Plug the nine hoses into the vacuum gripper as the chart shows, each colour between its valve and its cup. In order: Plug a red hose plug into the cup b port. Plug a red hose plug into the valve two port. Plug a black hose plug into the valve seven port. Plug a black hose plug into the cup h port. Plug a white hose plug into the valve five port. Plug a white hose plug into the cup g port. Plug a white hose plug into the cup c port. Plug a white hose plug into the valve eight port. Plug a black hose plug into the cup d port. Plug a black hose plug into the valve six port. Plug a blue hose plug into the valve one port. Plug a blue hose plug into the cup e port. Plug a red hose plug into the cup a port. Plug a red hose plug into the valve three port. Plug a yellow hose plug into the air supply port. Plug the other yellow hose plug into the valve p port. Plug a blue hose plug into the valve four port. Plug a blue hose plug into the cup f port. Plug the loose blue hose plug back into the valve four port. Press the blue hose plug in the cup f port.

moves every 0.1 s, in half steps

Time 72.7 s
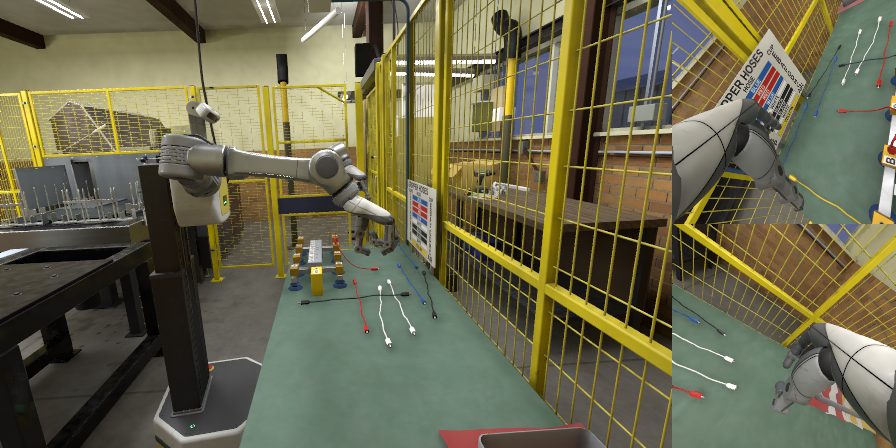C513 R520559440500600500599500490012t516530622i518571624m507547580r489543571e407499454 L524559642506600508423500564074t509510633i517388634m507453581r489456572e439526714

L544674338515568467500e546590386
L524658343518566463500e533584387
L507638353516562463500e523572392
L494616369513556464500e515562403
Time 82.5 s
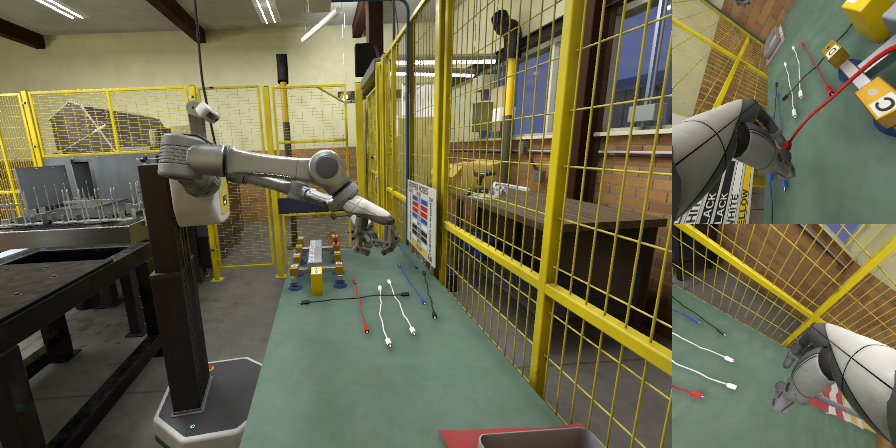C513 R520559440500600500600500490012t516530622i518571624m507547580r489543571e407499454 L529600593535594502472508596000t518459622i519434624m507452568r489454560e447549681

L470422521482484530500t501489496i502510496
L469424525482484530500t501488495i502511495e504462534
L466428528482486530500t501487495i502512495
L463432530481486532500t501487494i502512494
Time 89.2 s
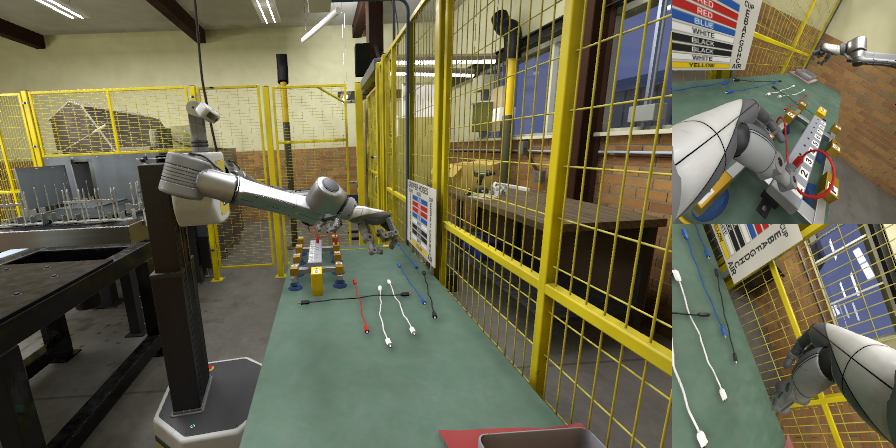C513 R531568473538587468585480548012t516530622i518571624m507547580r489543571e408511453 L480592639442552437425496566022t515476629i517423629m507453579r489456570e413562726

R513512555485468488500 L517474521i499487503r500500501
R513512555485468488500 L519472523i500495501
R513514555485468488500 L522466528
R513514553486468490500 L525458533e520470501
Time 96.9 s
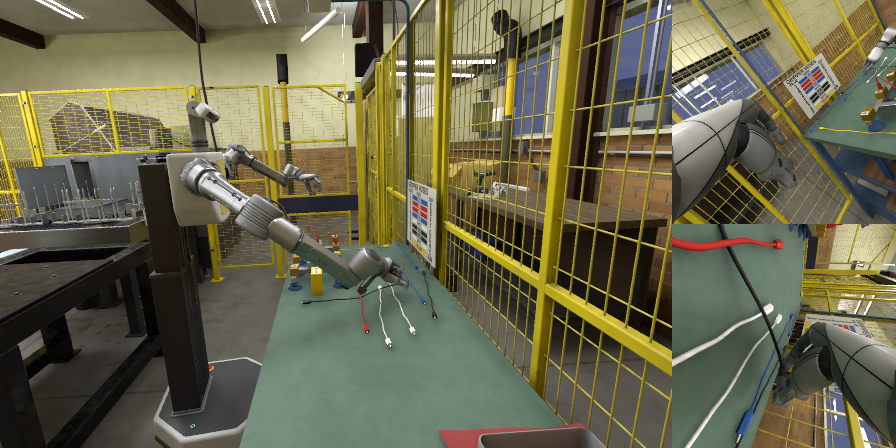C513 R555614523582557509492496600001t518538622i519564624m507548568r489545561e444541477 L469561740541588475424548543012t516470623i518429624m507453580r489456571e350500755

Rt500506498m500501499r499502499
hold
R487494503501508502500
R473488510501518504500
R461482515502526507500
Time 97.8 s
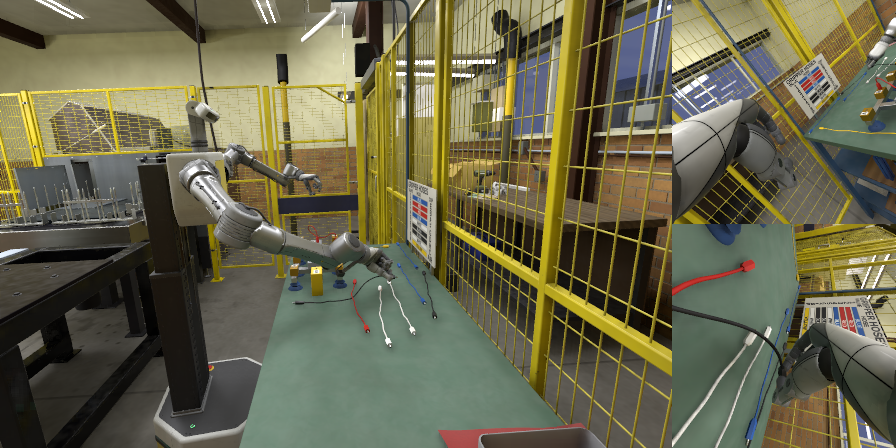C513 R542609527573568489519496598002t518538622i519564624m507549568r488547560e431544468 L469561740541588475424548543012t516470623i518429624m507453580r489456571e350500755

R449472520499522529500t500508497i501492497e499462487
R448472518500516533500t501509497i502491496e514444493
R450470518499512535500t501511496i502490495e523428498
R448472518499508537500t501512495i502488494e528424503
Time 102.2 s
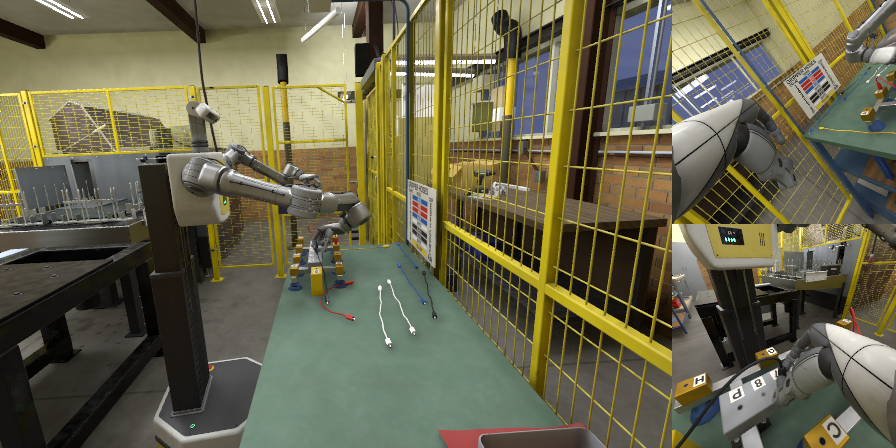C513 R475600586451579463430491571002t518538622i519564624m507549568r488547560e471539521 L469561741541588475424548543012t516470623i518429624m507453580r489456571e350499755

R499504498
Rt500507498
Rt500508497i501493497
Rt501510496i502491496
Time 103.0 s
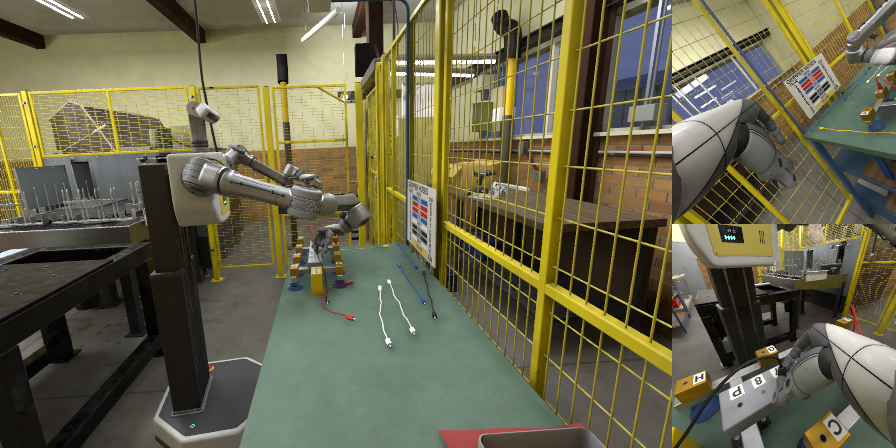C513 R475601585452579463431491571001t518538622i519562623m507549568r488546561e471539521 L469561741541588475424548543012t516470623i518429624m507453580r489456571e350500755

R496512499t502522490m500500499r500500499
R496512499t502522491
R494514499t502522491
Rt502522491i504482490
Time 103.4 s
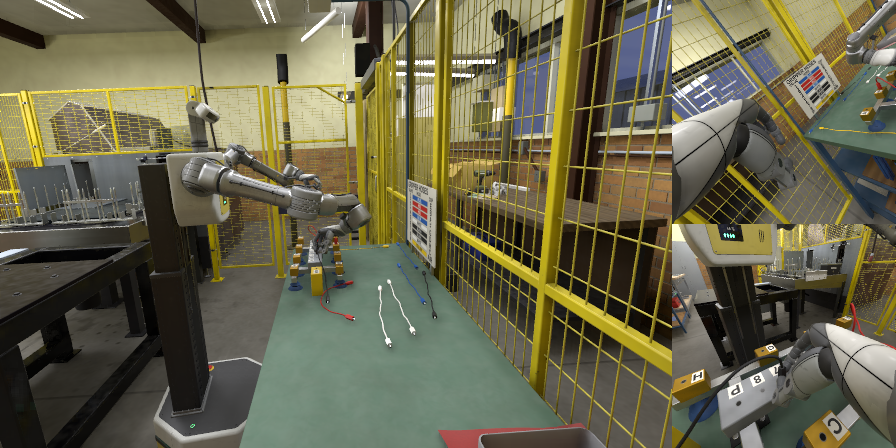C513 R475602586452579463431491571001t518538621i519562623m507549567r488546560e471540522 L469561741541588475424548543012t516470623i518429624m507453580r489456571e350500755

Rt502522491
Rt502522491
Rt502522491
Rt502522491i503482491
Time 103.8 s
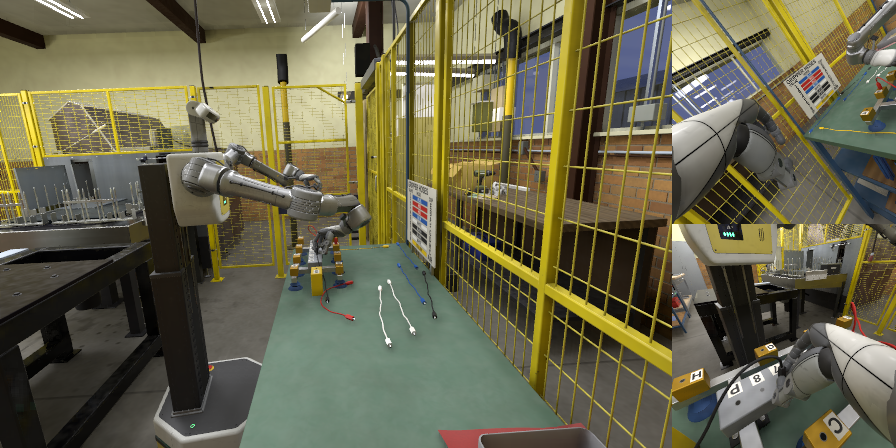C513 R475602586452579463430491571001t518538621i519562623m507549567r488546560e471540522 L469561741541588475424548543012t516470623i518429624m507453580r489456571e350500755

Rt502522490
R497508497t503523490i503482491
R495508497t503523491
R495510497t503522491
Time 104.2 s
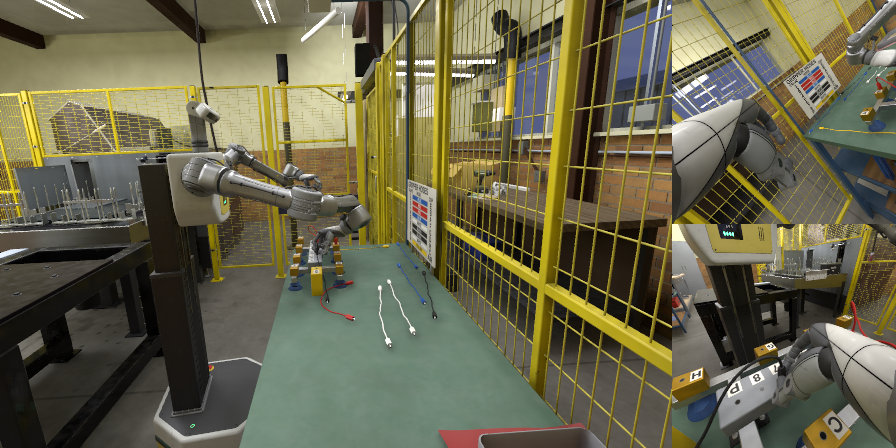C513 R475603586452579463430491571001t518538621i519562623m507549567r488546560e471541522 L469561741541588475424548543012t516470623i518429624m507453580r489456571e350500755

Rt503522490
R497510497t503522490
Rt503522490
Rt503522490
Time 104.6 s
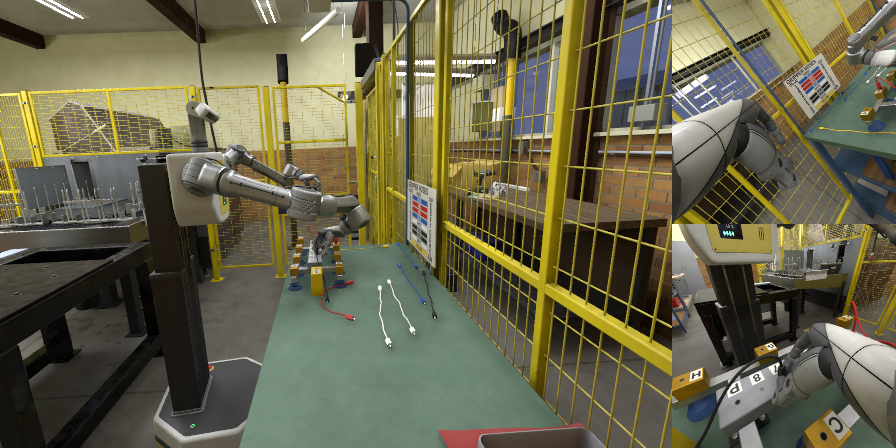C513 R475603586452579463430491571001t518538621i519562623m507549567r488546560e471541522 L469561741541588475424548543012t516470623i518429624m507453580r489456571e350500755

Rt503522490
Rt502519493i503485493
R497508497t501508497i501493497
R497504497t500499500i500499500
R497502497i499500500
R497500495t500499500i500501500
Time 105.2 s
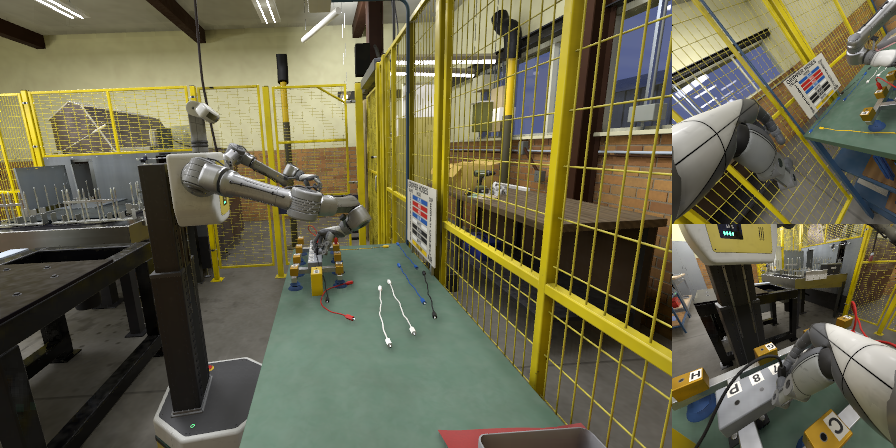C513 R475603586452579463430491571003t517536621i519563623m507549567r488546560e471541522 L469561741541588475424548543012t516470623i518429624m507453580r489456571e350500755

R506486501t500499500i500501500e505488512
R514470510t500498500i500502500
R523446516t499495501i499506500m500499503r500499502
R522426518t500499501i500503500m500498507r500499506
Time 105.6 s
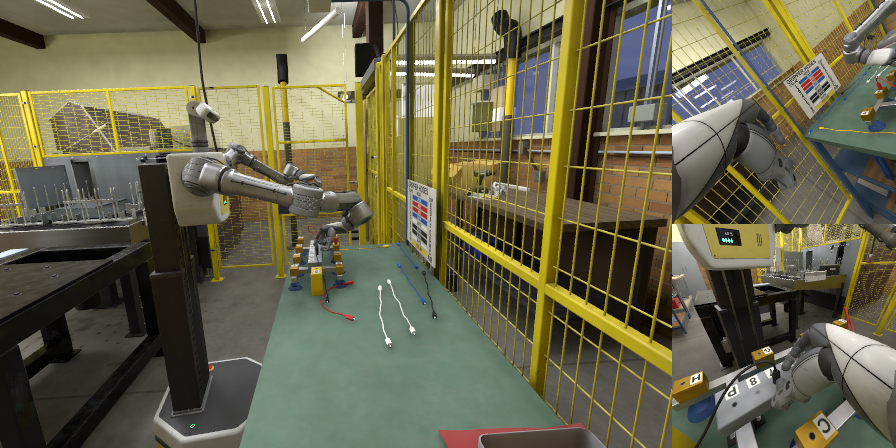C513 R477599587452579463431491571006t517535621i519565623m507549568r488546560e472537525 L469561741541588475424548543012t516470623i518429624m507453580r489456571e350499755

R517408513t499496500i499505500m500498508r501499506
R511398507t499494500i499506500m500500507r501499506e511444505
R504394501t498490500i498509500m500501505r500499505e510436501
R500392498t500500501i500500501m500501504r500499505
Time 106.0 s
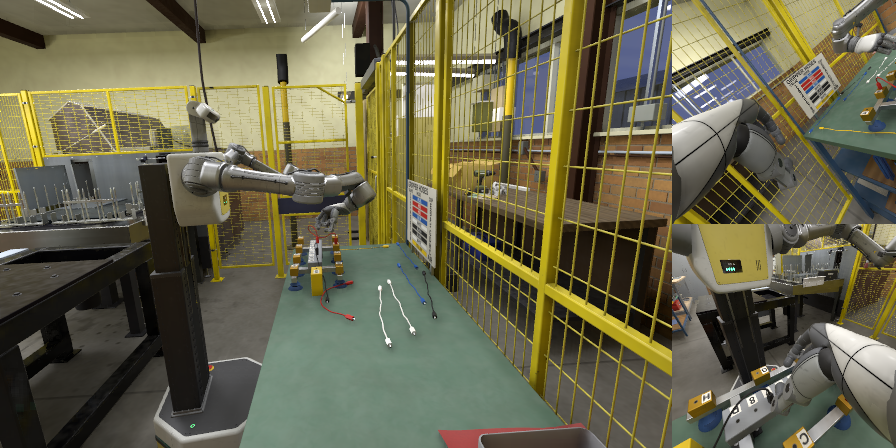C513 R481577590452580463430491571018t516527622i517575623m507547578r489544569e474526525 L469561741541588475424548543012t516470623i518429624m507453580r489456571e350499755

R499398496t501505500i501495500r500499503
R499410496t500501500i500499500
R499442498t500501500i500499500
R497476497t500501500i500499500
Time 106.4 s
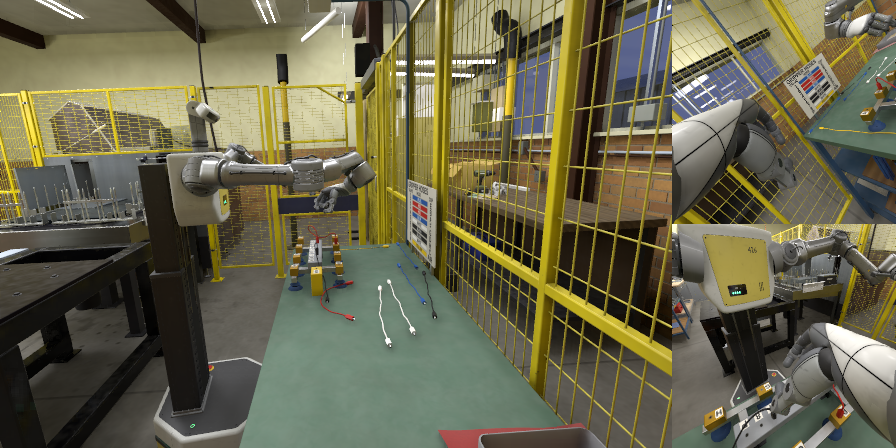C513 R481560590452580463430491571015t516529622i518573624m507547580r489543571e475517523 L469561741541588475424548543012t516470623i518429624m507453580r489456571e350499755

hold
Rt500501500
R499500498
hold
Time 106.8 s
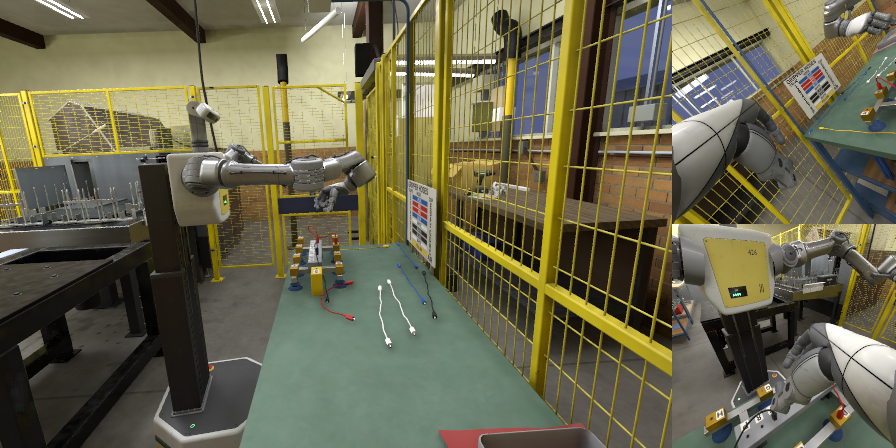C513 R481559590452579463431491571013t516531622i518571624m507547580r489543572e475517523 L469561741541588475424548543012t516470623i518429624m507453580r489456571e350499755

R501498490500504498500 L497498497
R506496467504512493500
R512494443509520490500e480486431
R515494425512526486500
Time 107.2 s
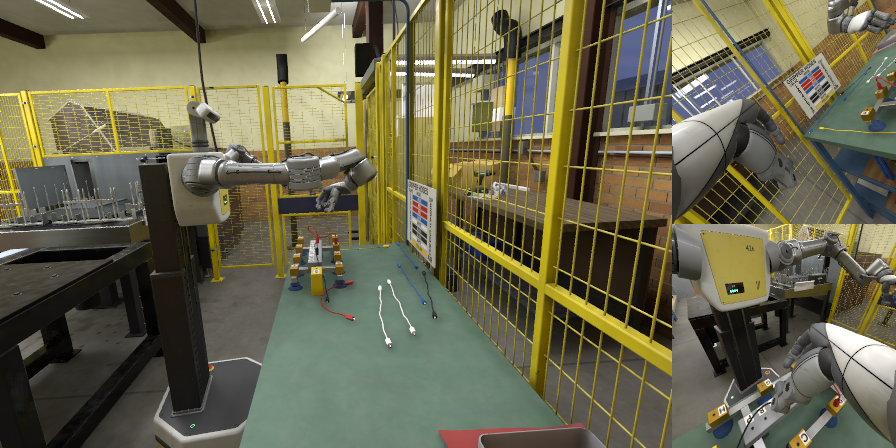C513 R483558583452583471438491578012t516531622i518571624m507547580r489543572e472515515 L469561741541588475424548543012t516470623i518429624m507453580r489456571e350499755

R517494418512530485500
R520494414511530482500
R519494416511530482500
R519494416511530482500e445482416
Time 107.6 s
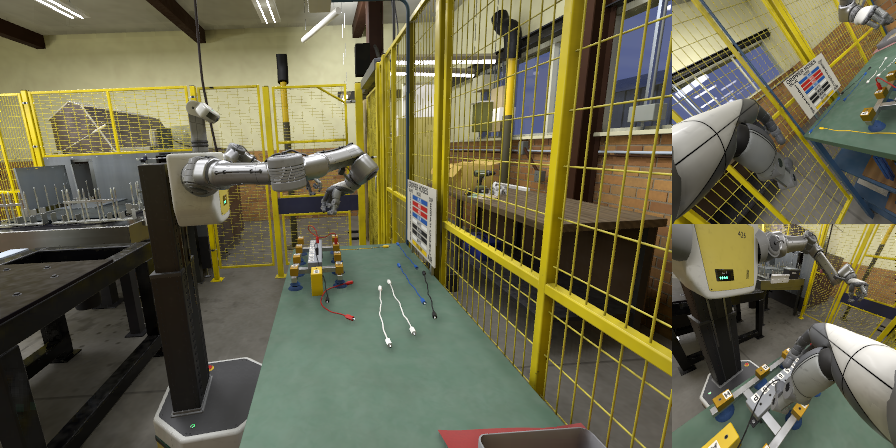C513 R488558566459590488455491589012t516531622i518571624m507547580r489543572e462512494 L469561741541588475424548543012t516470623i518429624m507453580r489456571e350500755

R519496416513530483500e438484418
R517496416512530485500e438484426
R518496414512530485500
R519498416511532482500
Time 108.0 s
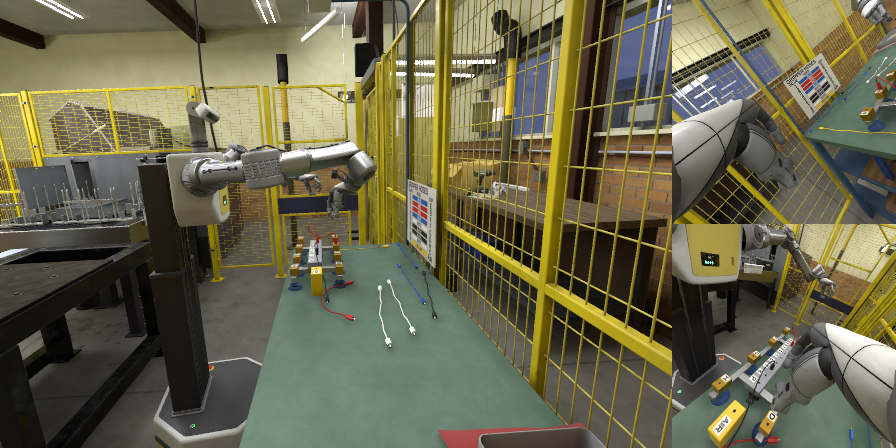C513 R493557550469595504474488596012t516531622i518571624m507547580r489543572e449509477 L469561740541588475424548543012t516470623i518429624m507453580r489456571e350500755

R519498418511532482500
R515498417511530482500
R515496417512530485500
R517496418513530483500
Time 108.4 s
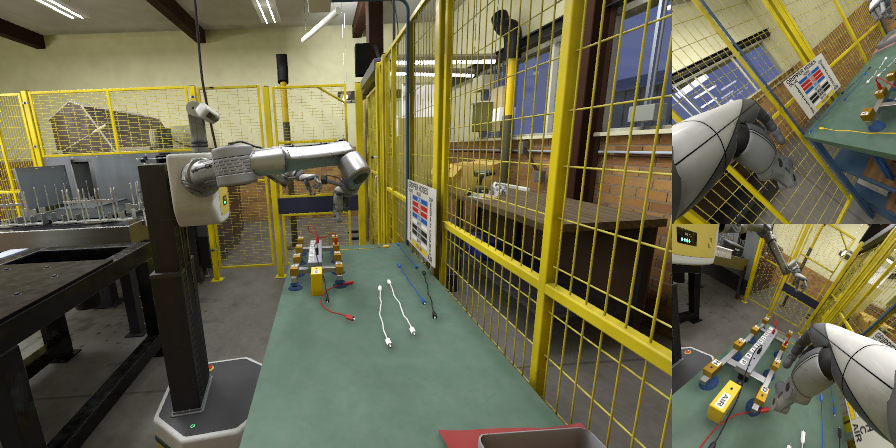C513 R497557533483597518495481598012t516531622i518571624m507547580r489543572e434505466 L469561740541588475424548543012t516470623i518429624m507453580r489456571e350500755

R519498418511530482500e442474469
R516498420510530484500e445474474
R515496423510530484500
R513498431510526486500
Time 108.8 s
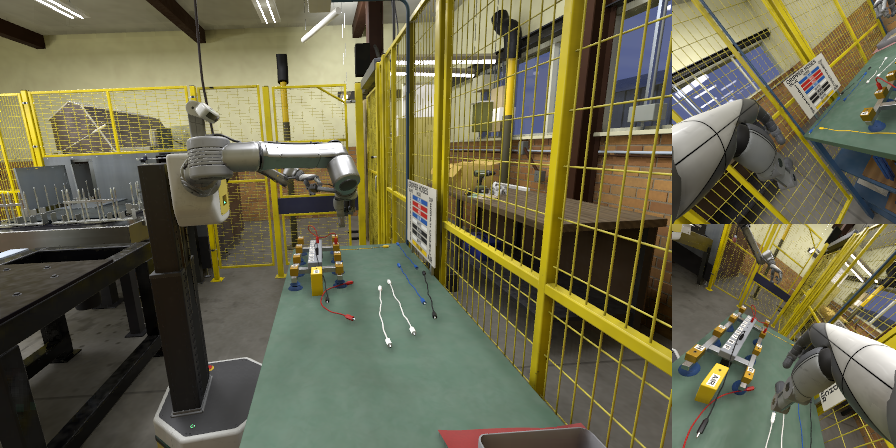C513 R502557517500596527513473595012t516531622i518571624m507547580r489543572e421500459 L469561740541588475424548543012t516470623i518429624m507453580r489456571e350500755

R511496449507520487500
R504498474
hold
hold
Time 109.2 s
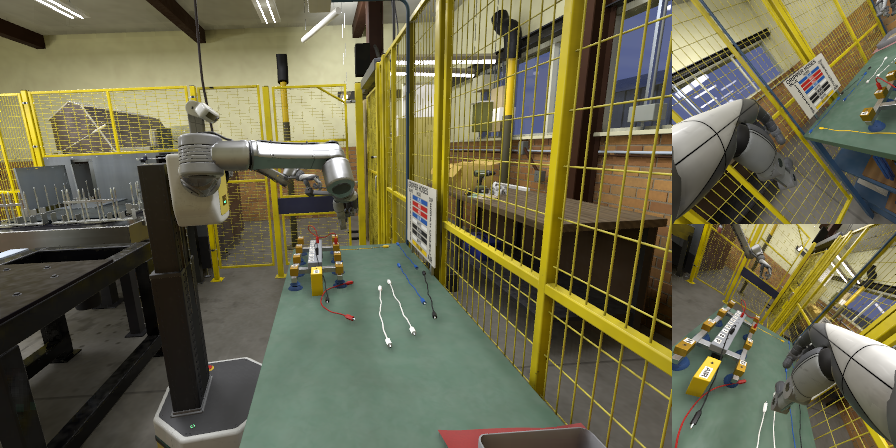C513 R503556513506595529518470594012t516531622i518571624m507547580r489543572e417499457 L469561740541588475424548543012t516470623i518429624m507453580r489456571e350500755

hold
hold
hold
R496498501
hold
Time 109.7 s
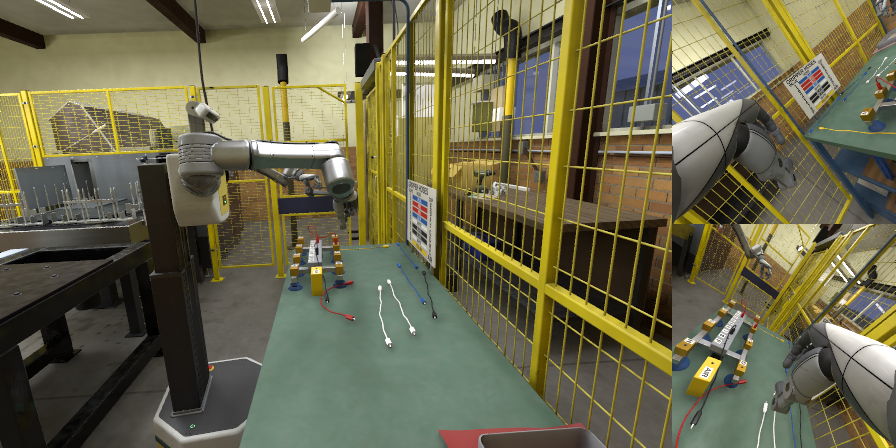C513 R503556513506596529518470594012t516531622i518571624m507547580r489543572e417499457 L469561740541588475424548543012t516470623i518429624m507453580r489456571e350500755

hold
hold
B499499500
B496493502
B490484505
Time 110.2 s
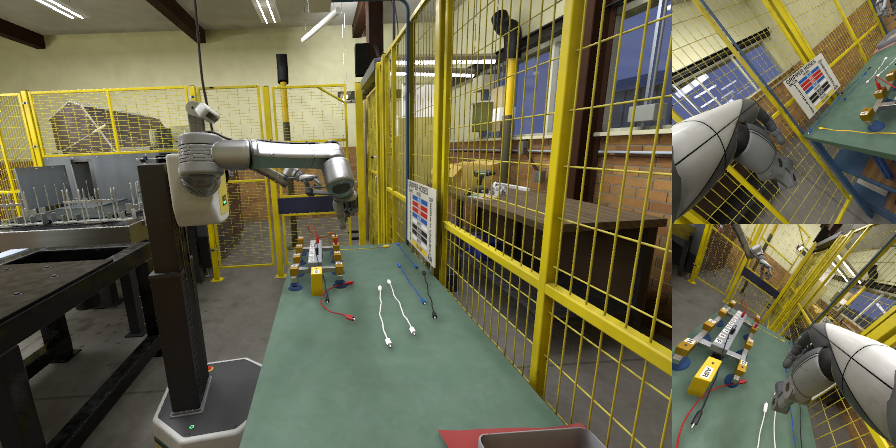C513 R503556512505596529517471594012t516531622i518571624m507547580r489543572e416499456 L468561740541588475424548543012t516470623i518429624m507453580r489456571e349500754

B483474508
L493492488502500499500 B477465510
L492492490 B472457512
B468450514
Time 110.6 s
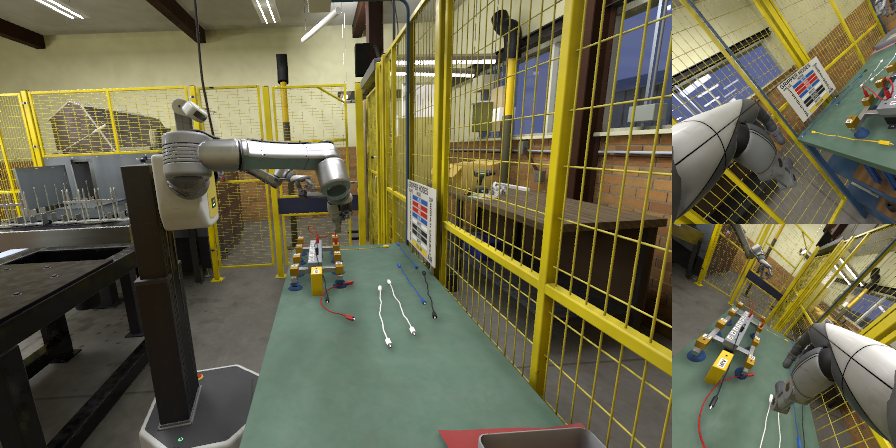C513 R498556499505596529515471594012t516531622i518571624m507547580r489543572e414498443 L456561725542588477422548541012t516470623i518429624m507453580r489456571e338499739

B465446516
B464443517
B463442517
B463442516
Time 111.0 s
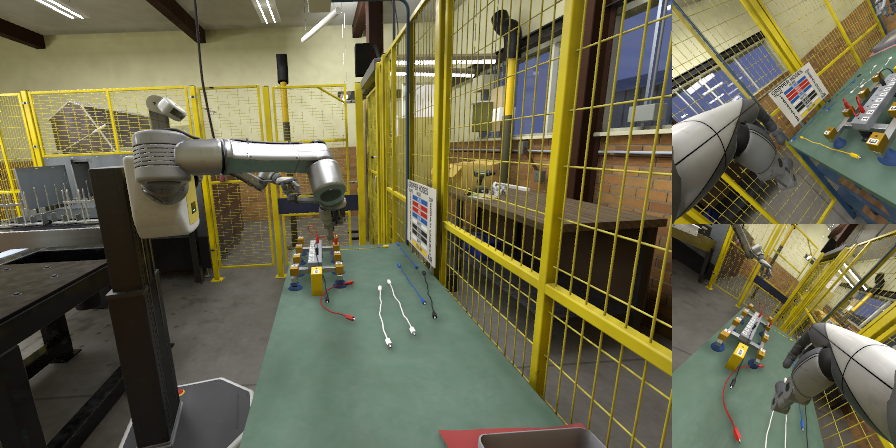C513 R493556483503596529510471595012t516531622i518571624m507547580r489543572e411499421 L442561707543588479421548538012t516470623i518429624m507453580r489456571e322500712

B465445515
B468449515
B472456513
B476463511
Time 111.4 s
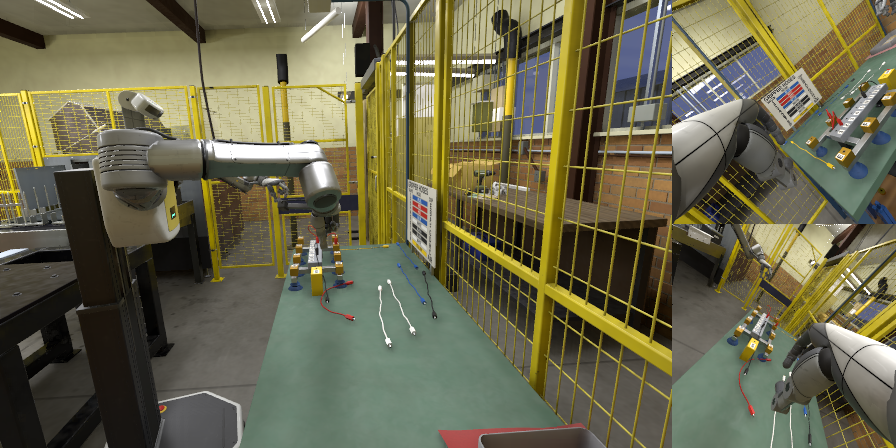C513 R489557465502595530506470595012t516531622i518571624m507547580r489543572e410499400 L427560687544588481419548534012t516470623i518429624m507453580r489456571e308500688

B481472508
B487481506
B494491503
hold
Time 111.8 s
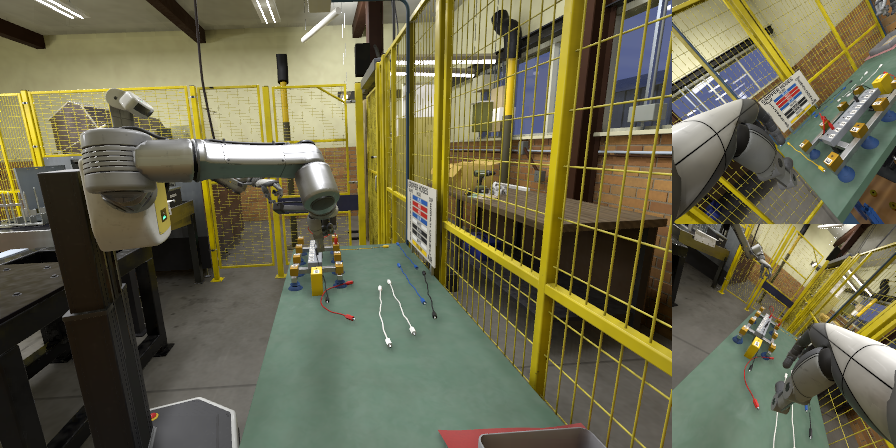C513 R487556458502595530505470595012t516531622i518571624m507547580r489543572e409499392 L422560678545588482419548533012t516470623i518429624m507453580r489456571e302500677

hold
hold
hold
hold
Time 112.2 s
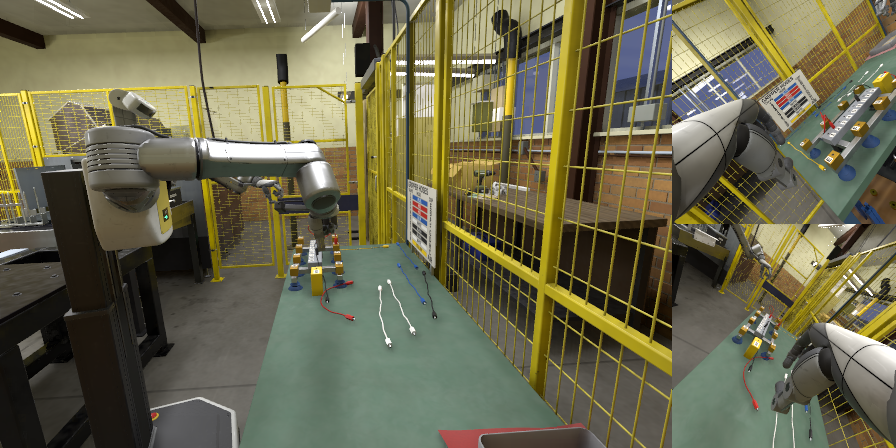C513 R487556459501596529505471595012t516531622i518571624m507547580r489543572e409499392 L422561680544588482419548533012t516470623i518429624m507453580r489456571e302500677

hold
hold
hold
hold
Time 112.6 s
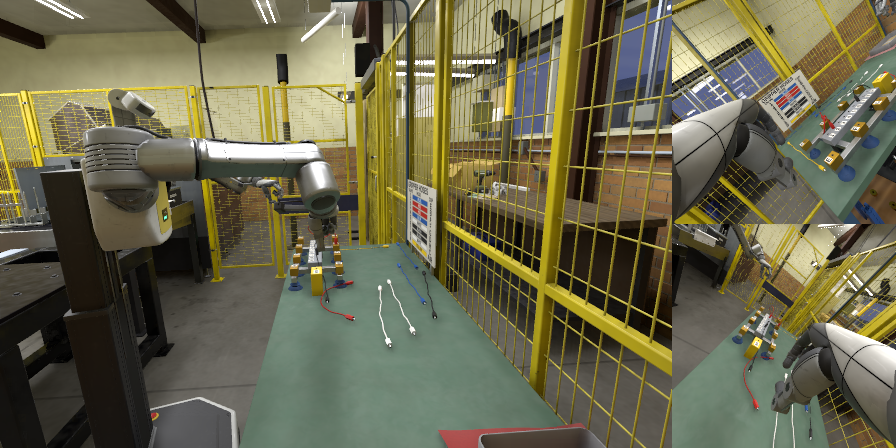C513 R487556459501596529505470595012t516531622i518571624m507547580r489543572e409499392 L422561679544588482419548533012t516470623i518429624m507453580r489456571e302500677

hold
L509498465498496500500
L524500432494492500500
L534502408492488500500
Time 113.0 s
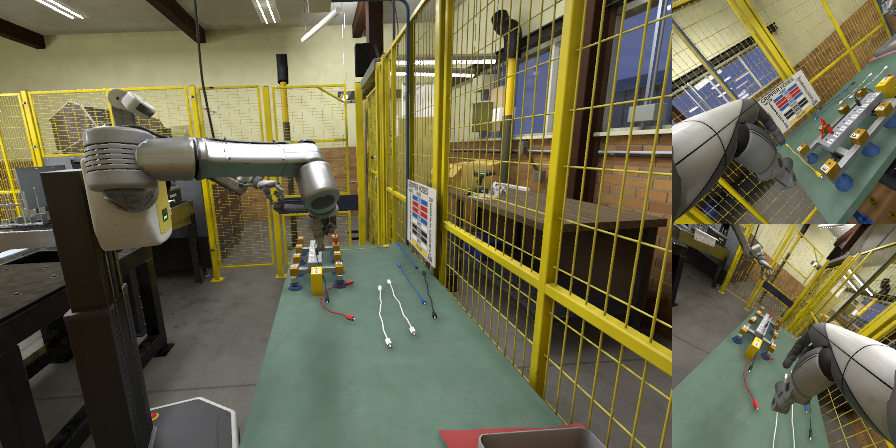C513 R487556459501596529505471595012t516531622i518571624m507547580r489543572e409499392 L426561671545587481417549528012t516470623i518429624m507453580r489456571e302500678

L538500400490486499500
L534502397490484499500
L534502397490484499500
L534502399491486502500
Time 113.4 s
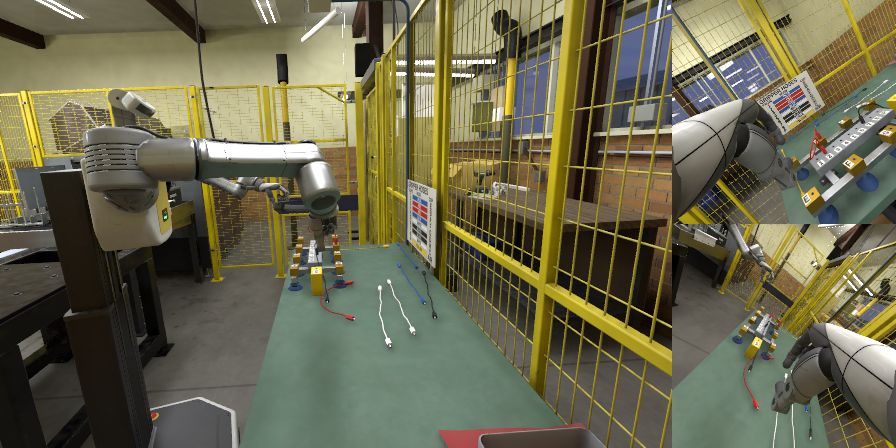C513 R487556459501596529505470595012t516531622i518571624m507547580r489543572e409499392 L434562649547586479415550515012t516470623i518429624m507453580r489456571e304512679

L536500398491486504500
L536500398491486504500
L536502398489486503500
L538502398488488505500
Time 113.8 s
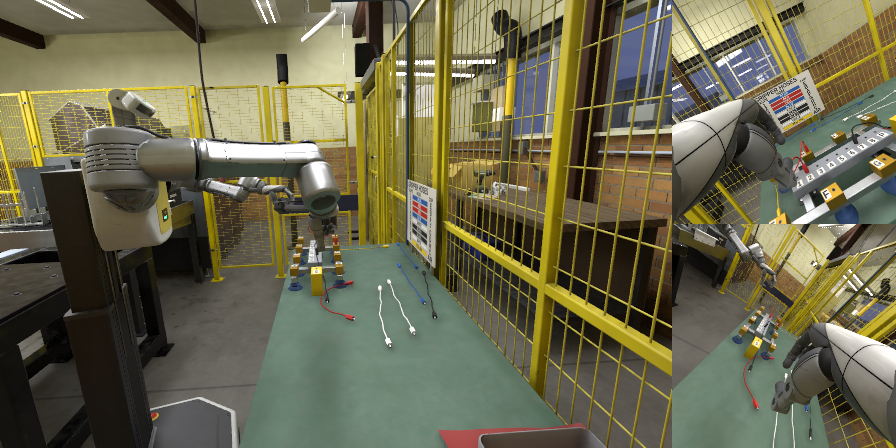C513 R487556459501596529505471595012t516531622i518571624m507547580r489543572e409499392 L442563628546586477412547503012t516470623i518429624m507453580r489456571e316531680

L538500398490490508500
L536500398491490510500e613556479
L536500400493490513500e618550472
L538498400493492513500e623544463
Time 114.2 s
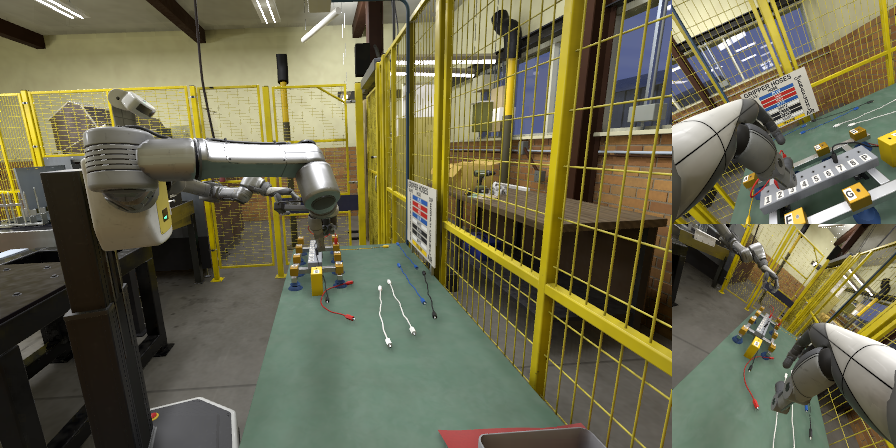C513 R487557458501596529505471595012t516531622i518571624m507547580r489543572e409499392 L451563607540588475409540493012t516470623i518429624m507453580r489456571e338545676

L536500400494494515500
L536500398496494516500
L538500398496496516500
L540500399498498516500
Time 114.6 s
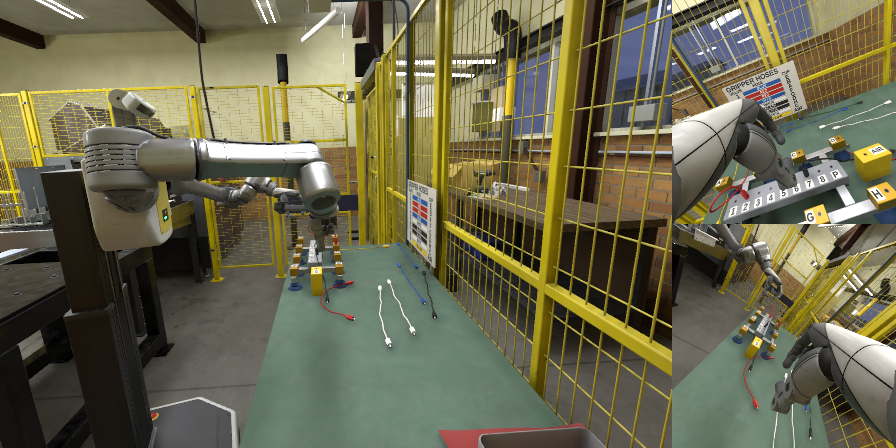C513 R487557458501596529505471595012t516531622i518571624m507547580r489543572e409499392 L459564585531591473405529489012t516470623i518429624m507453580r489456571e364552665

L540500399501498519500e620492427
L540500401504500517500e612482423
L540498401504500516500e606480418
L538502400507502514500e597480411
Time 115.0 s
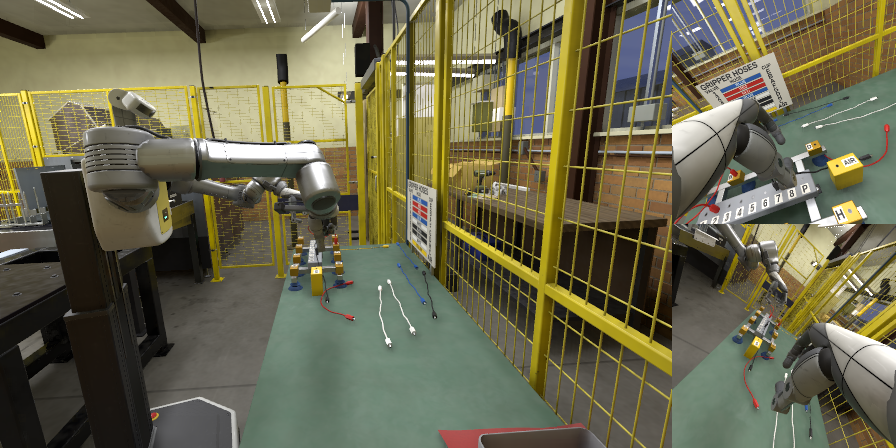C513 R487557458501596529505471595012t516531622i518571624m507547580r489543572e409498392 L468565564519595475402517489012t516470623i518429624m507453580r489456571e387550649

L538504398509502515500e590478405
L538512400511504513500e581478401
L537518402512504511500e571480398
L536530406512504509500e559486399
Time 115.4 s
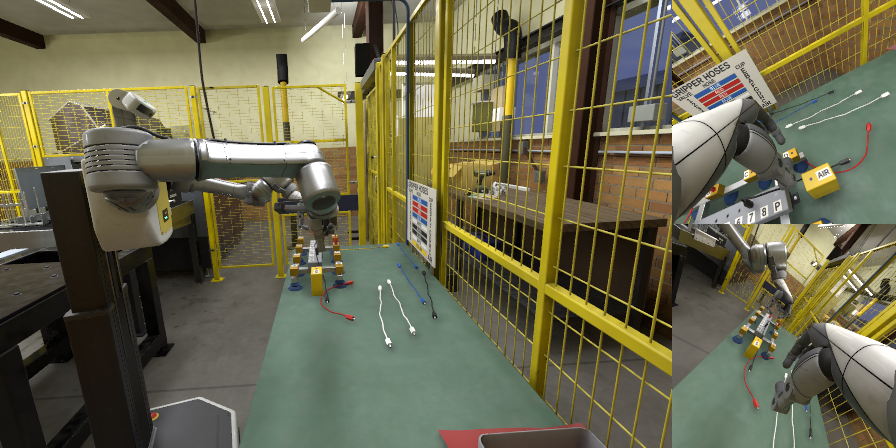C513 R487557458501596529505470595012t516531622i518571624m507547580r489543572e409499392 L476568543508598483401507492012t516470623i518429624m507453580r489456571e405545629

L533542409512504509500e549490399
L529558419513504507500
L527572428511504505500
L520588445510504502500
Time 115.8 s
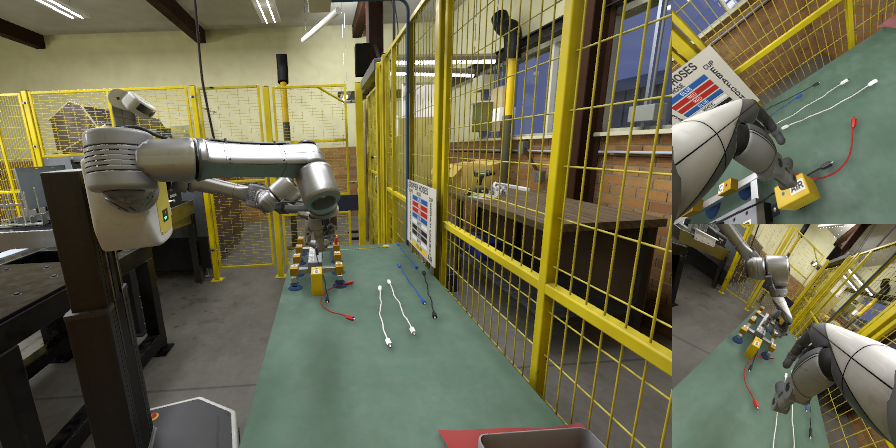C513 R487557458501596529505470595012t516531622i518571624m507547580r489543572e409498392 L483582526501600492400501496012t516470623i518429624m507453580r489456571e413545609

L514598460508502500500
L509600471508502500500e494538451
L506594475506502500500e493534455
L505580481504502499500e493528461
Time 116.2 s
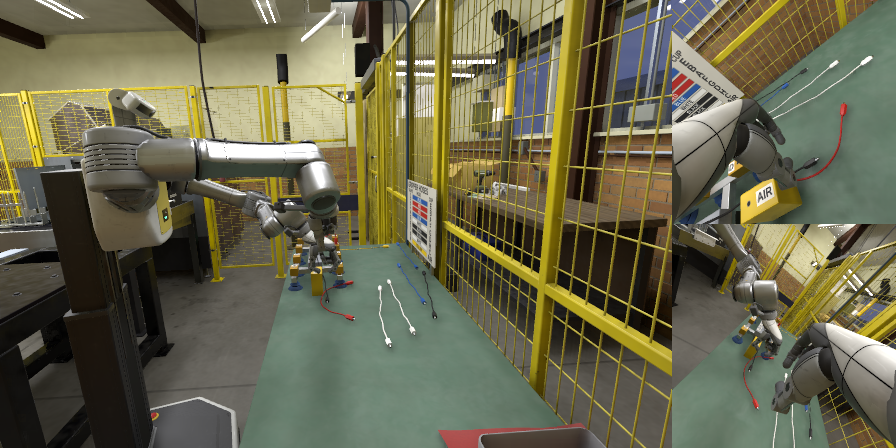C513 R487556458501596529505470595012t516531622i518571624m507547580r489543572e409498392 L485600520500600498400500497012t516470623i518429624m507453580r489456571e413551598

L503560486504502499500
L501532496
hold
hold
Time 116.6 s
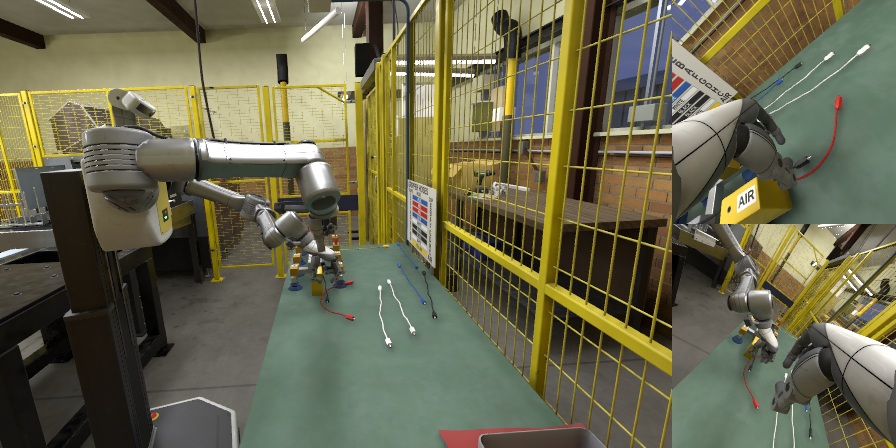C513 R487557458501596530505470595012t516531622i518571624m507547580r489543572e409498392 L486608518500600500400500498012t516470623i518429624m507453580r489456571e412554594

hold
hold
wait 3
L495498503
hold
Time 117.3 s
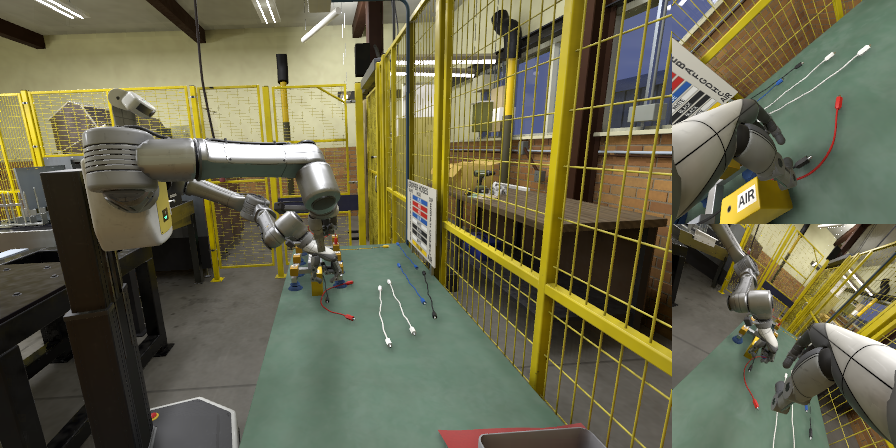C513 R487557458501596530505470595012t516531622i518571624m507547580r489543572e409498392 L486608518500600500400500498012t516470623i518429624m507453580r489456571e412555594

hold
hold
L500520502
L500544502
